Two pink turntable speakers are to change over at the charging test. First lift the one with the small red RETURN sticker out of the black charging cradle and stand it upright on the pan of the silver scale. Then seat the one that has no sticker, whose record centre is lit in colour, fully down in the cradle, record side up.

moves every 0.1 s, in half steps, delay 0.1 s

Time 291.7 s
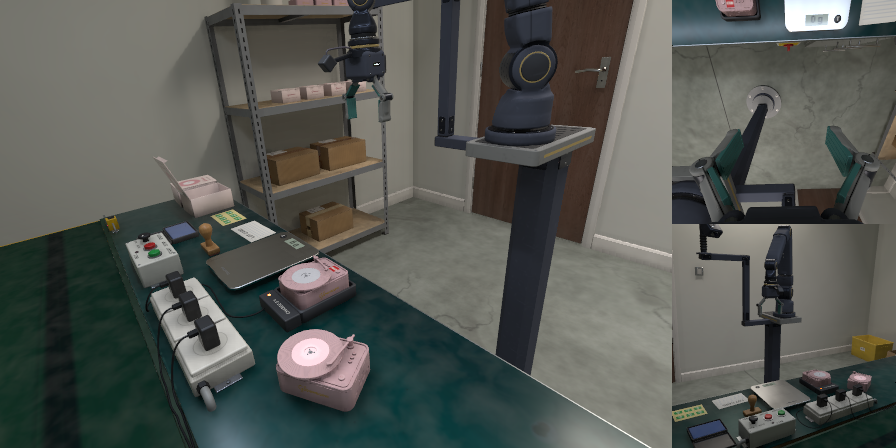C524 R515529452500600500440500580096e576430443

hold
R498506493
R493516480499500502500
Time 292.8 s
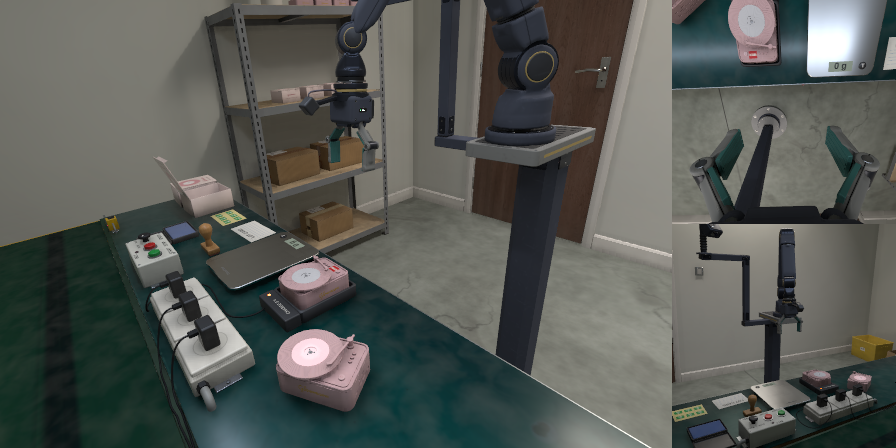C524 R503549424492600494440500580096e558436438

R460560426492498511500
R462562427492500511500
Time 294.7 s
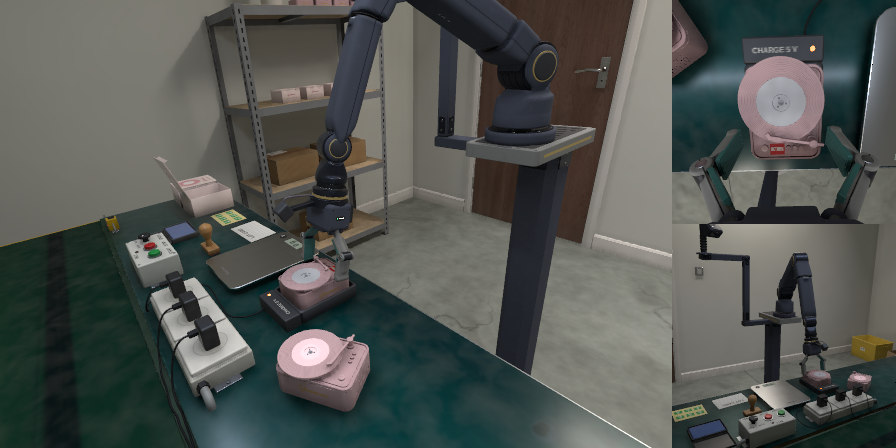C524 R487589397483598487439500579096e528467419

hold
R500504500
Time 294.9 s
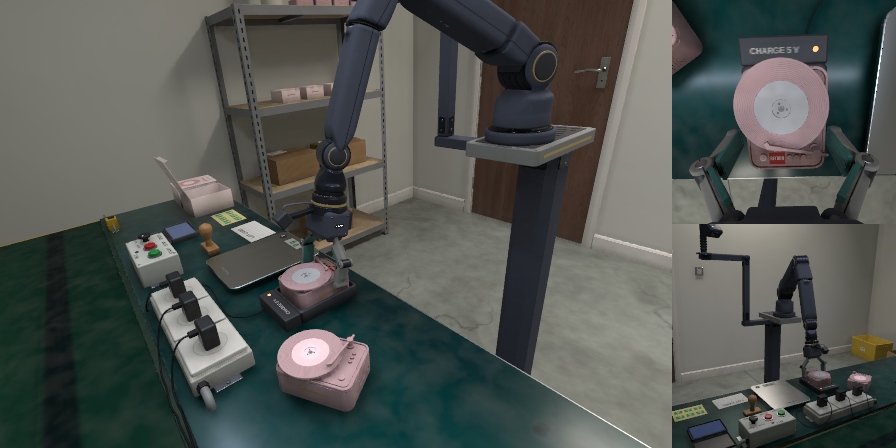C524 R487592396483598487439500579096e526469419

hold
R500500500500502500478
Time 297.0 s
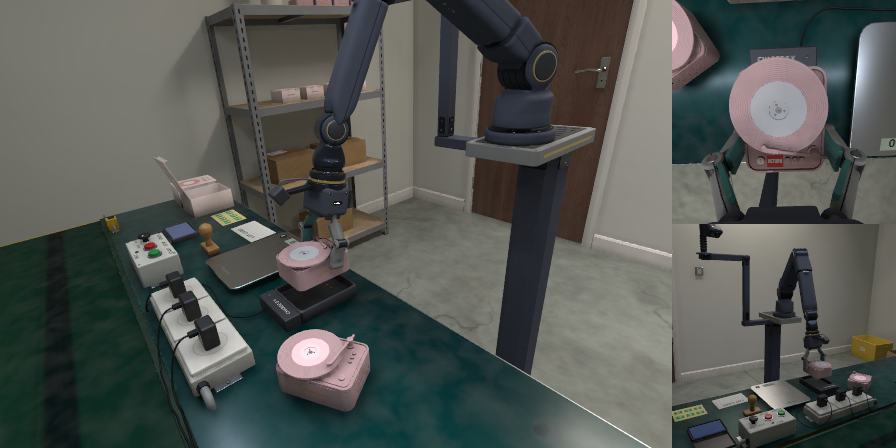C524 R487580396483598487440500580085e532461420

R487498511
R473498523
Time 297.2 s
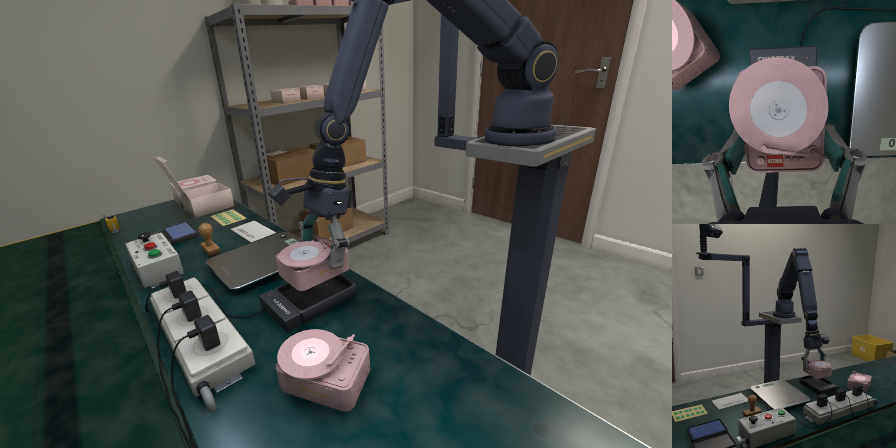C524 R487580396482598487440500580085e532461420

R457498538
R443498550
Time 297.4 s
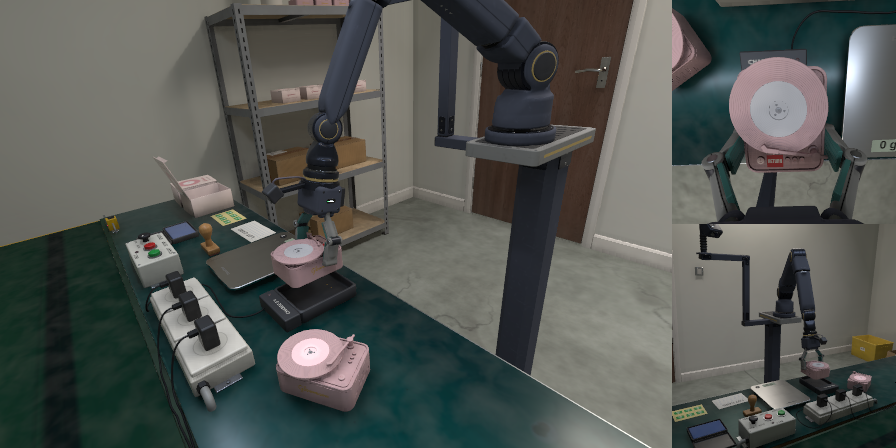C524 R481580401483598487440500580085e529462424

R435500561499500502500
R432500569
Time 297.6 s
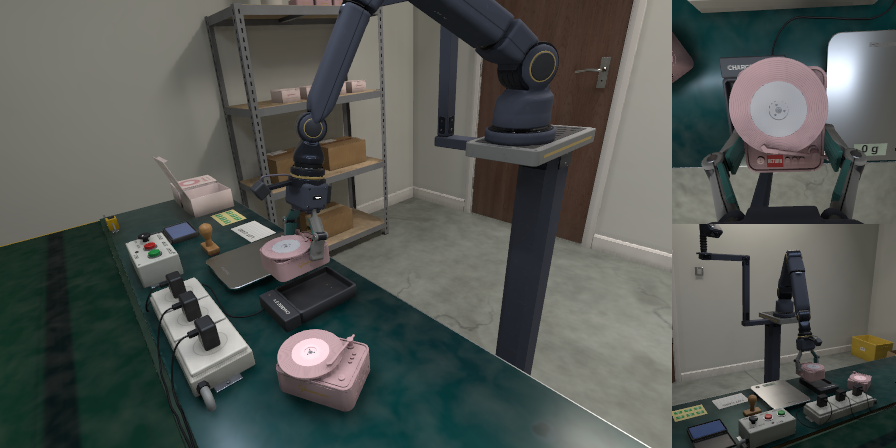C524 R476580406483598487440500580085e528463427

R429500572
R429502572
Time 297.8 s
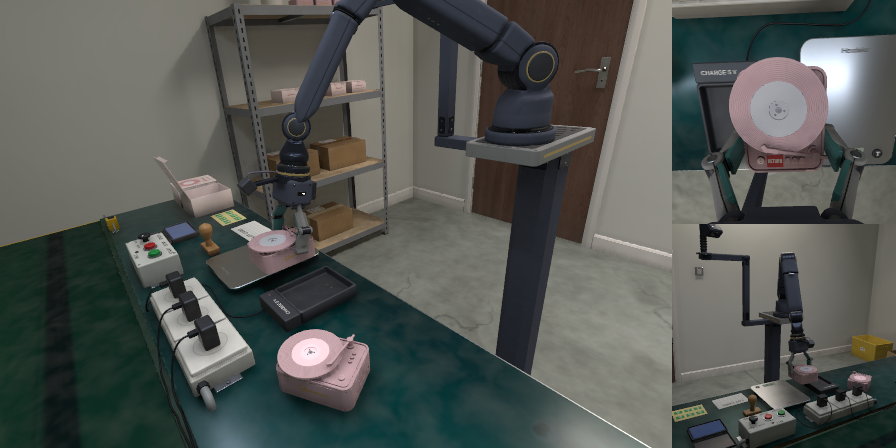C524 R468580414482598487440500580085e525466433

R430510568502500501500
R432518562
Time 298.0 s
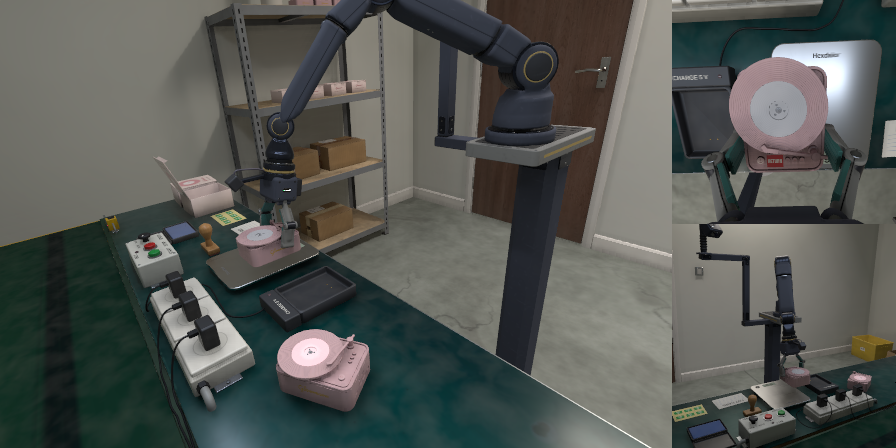C524 R460581422483598487440500580085e522471439

R449526549
R468532533
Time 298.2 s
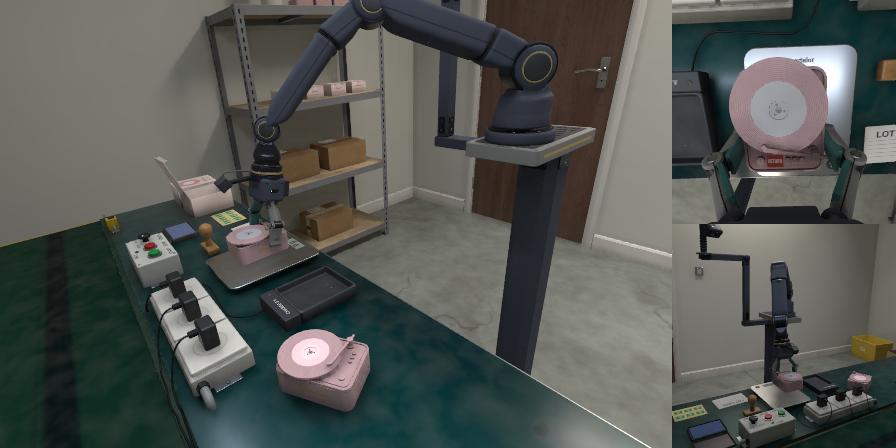C524 R453584428483598487439500580085e519477443

R484532515
R495526504
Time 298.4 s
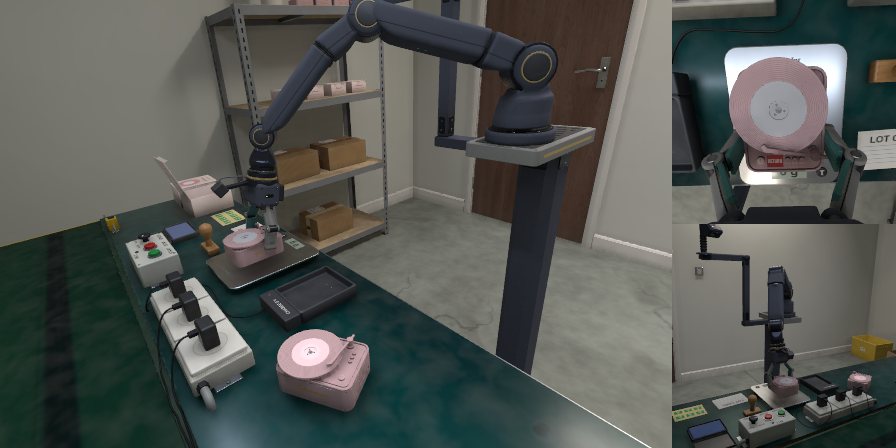C524 R450587431483598487439500580085e517482445

R500514500
hold
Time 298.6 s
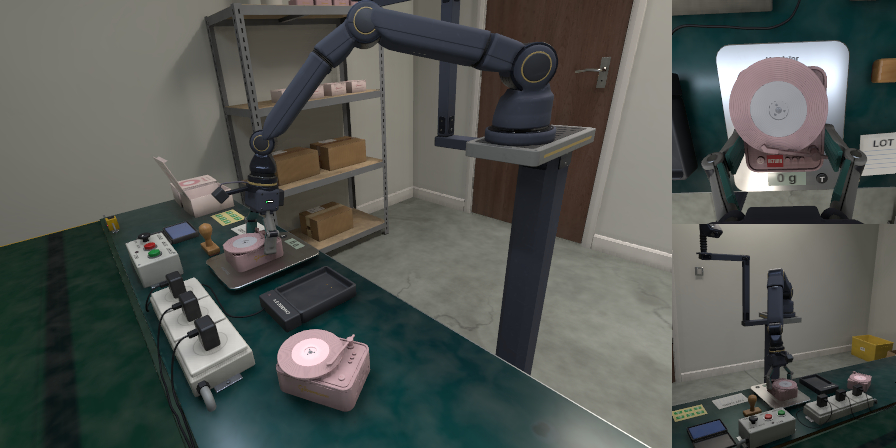C524 R450590431482598487440499580085e516485445

hold
hold
R500500500500500500514
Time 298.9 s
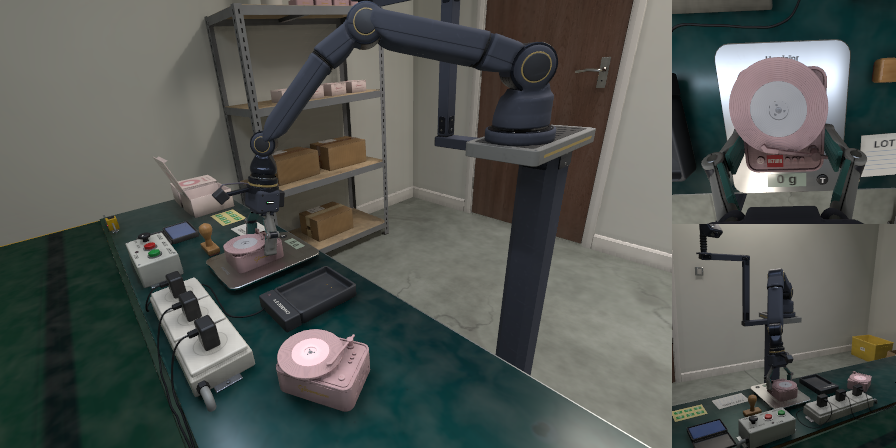C524 R450590431482598487440499580085e516485445

hold
hold
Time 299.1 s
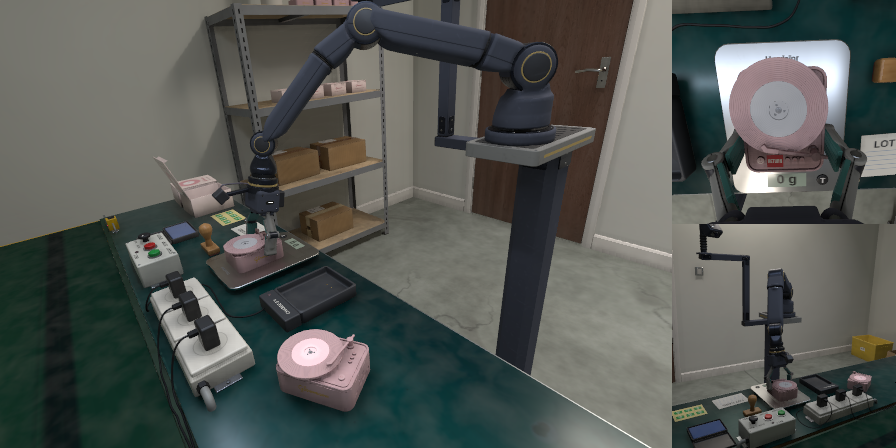C524 R450590431482598488440499580085e516485445

hold
hold
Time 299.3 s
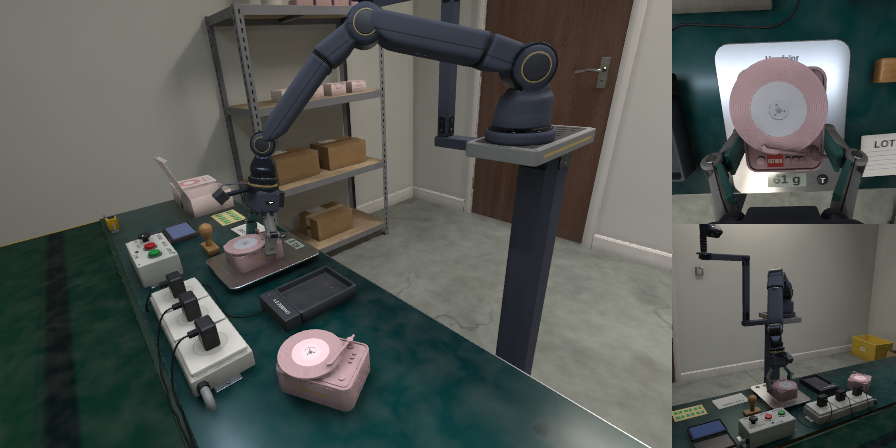C524 R450590431482598487440499580088e516485445

hold
hold
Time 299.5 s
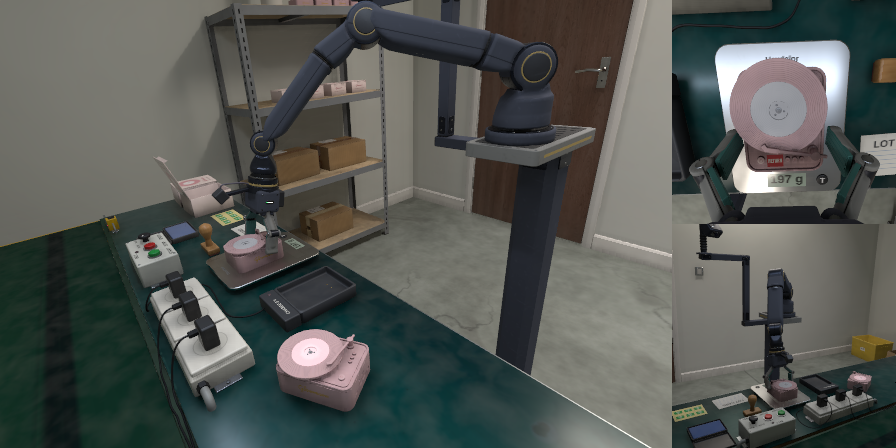C524 R450590431482598487440499580096e516485445

hold
R503482502
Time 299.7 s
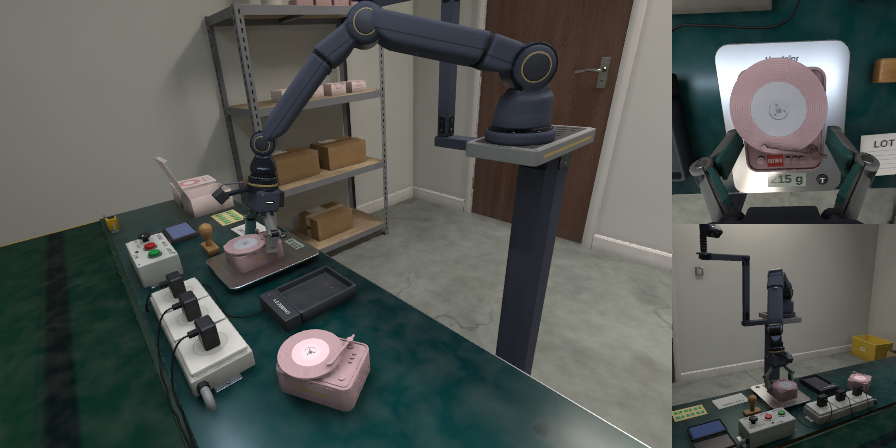C524 R450590431482598487440499580096e516485445

R505462504
R507440508
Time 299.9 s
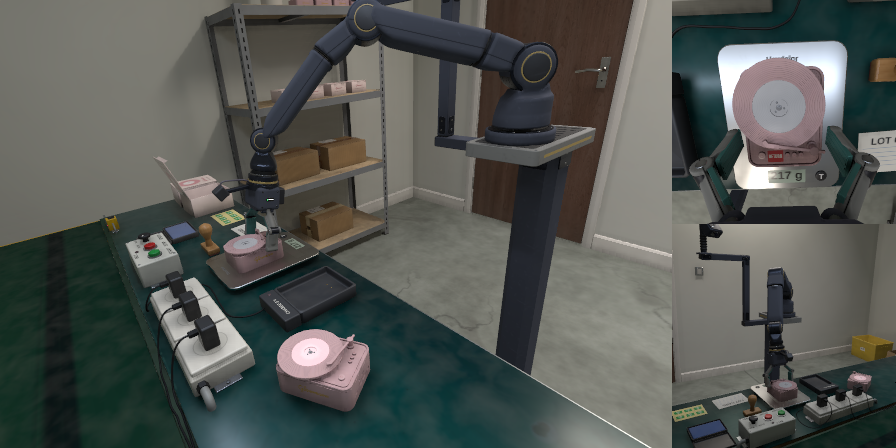C524 R451587432482598488440499580096e516484445

R514424505500502500500
R529424477500508497500
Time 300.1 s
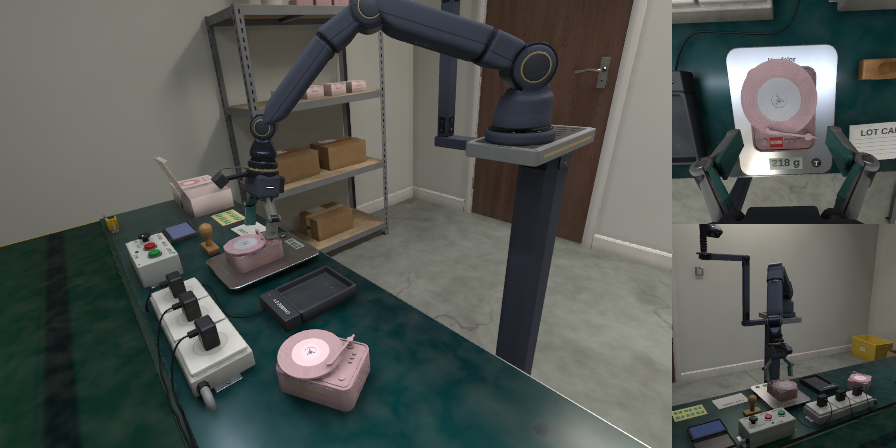C524 R451580433482597488440499580096e518479446

R545438446500514497500
R550464425501520498500
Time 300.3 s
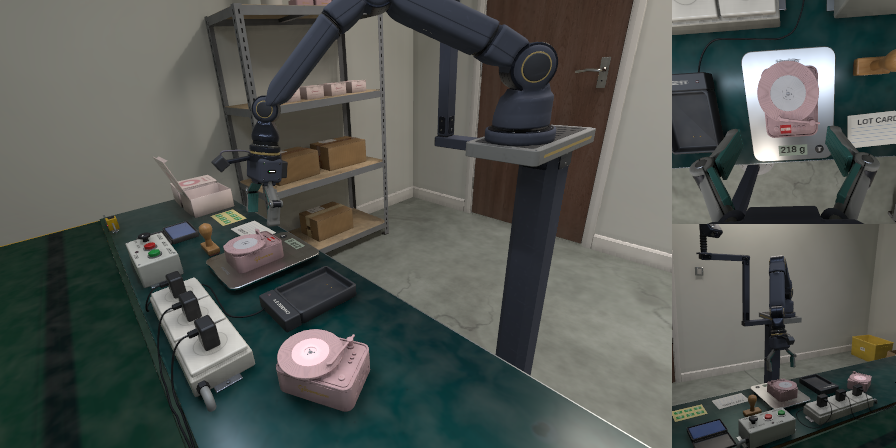C524 R455572429482598488443500582096e522471445

R550488415501526498500
R548500408501530496500
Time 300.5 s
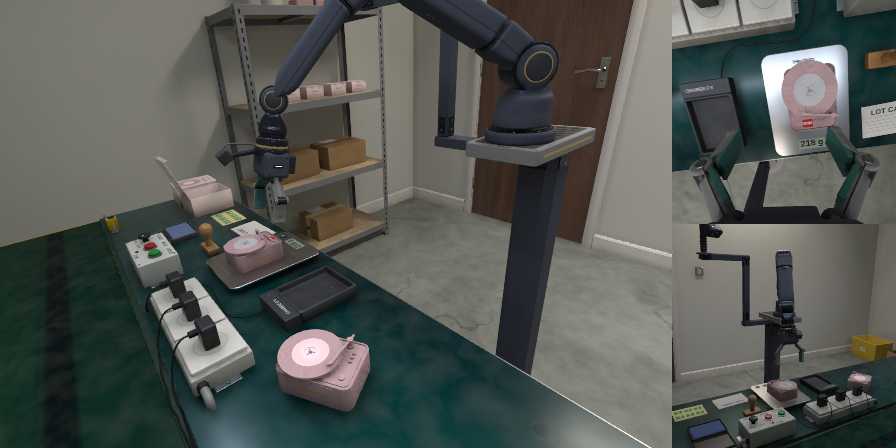C524 R461569420481598490450499587096e526464438

R544504406501532496500
R545508402501534498500
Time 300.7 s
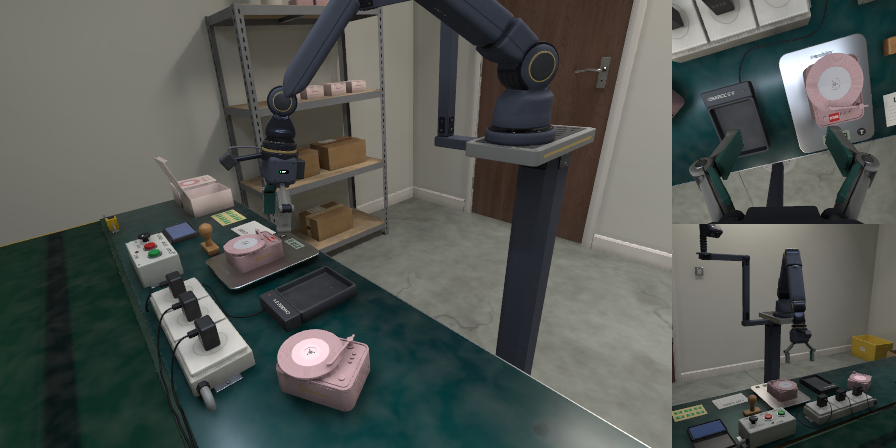C524 R466569410481598493461500592096e529462429

R545508399500536500500
R545506402500538500500
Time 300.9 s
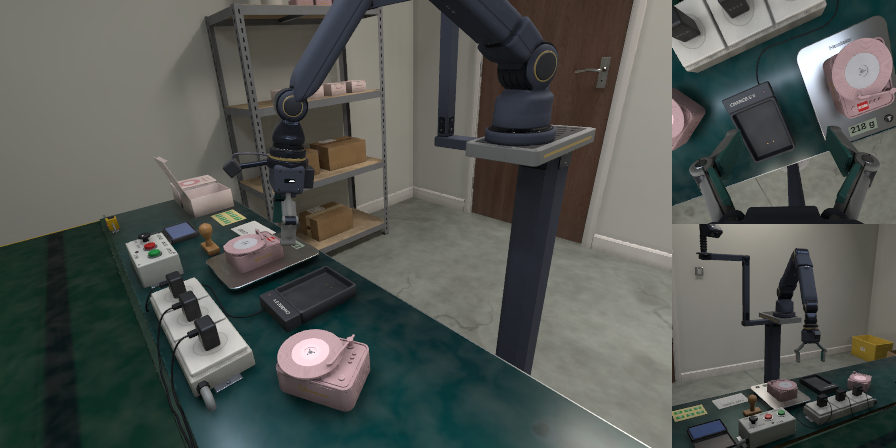C524 R472570399481598495474499597096e532461419

R545506409501538498500
R546506410500538500500
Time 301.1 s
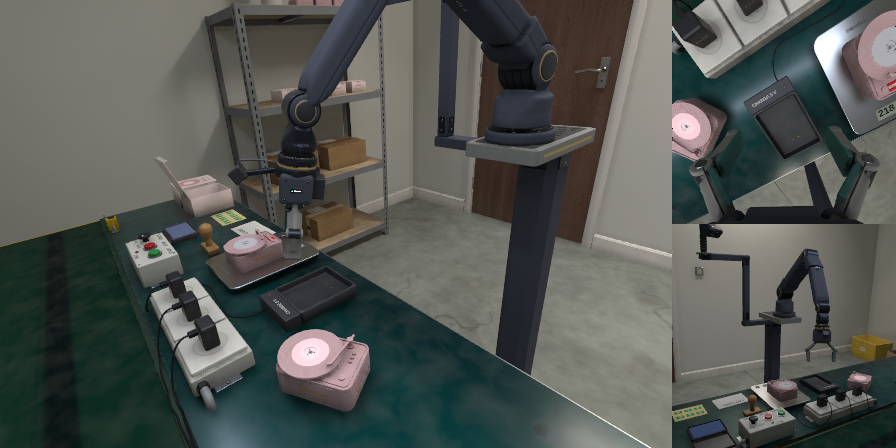C524 R477571388480598499489499599096e536461408

R546506407499538502500
R544504406499536502500
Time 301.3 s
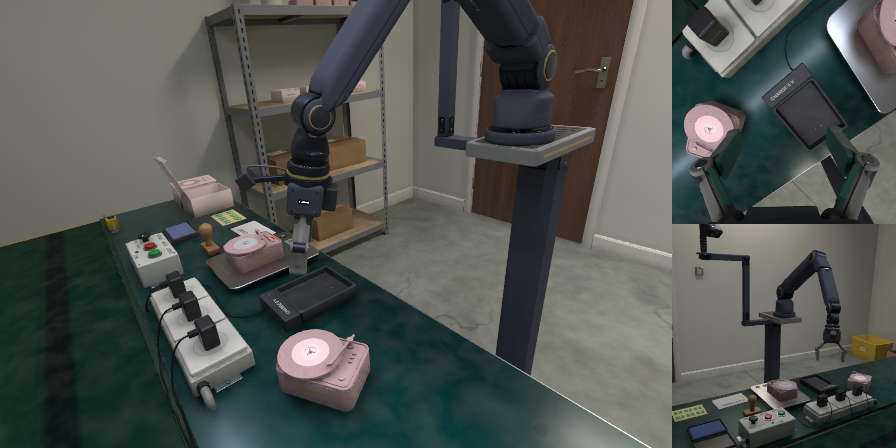C524 R482571378480598502504499600096e542463399

R542502406500532500500
R542502406500530503500
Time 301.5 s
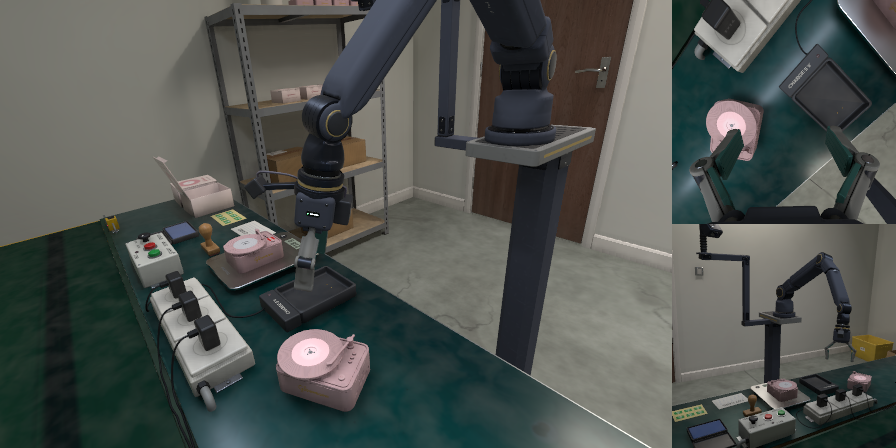C524 R488571365480598505520499598096e550467387

R542504406500526503500
R541508411499522502500
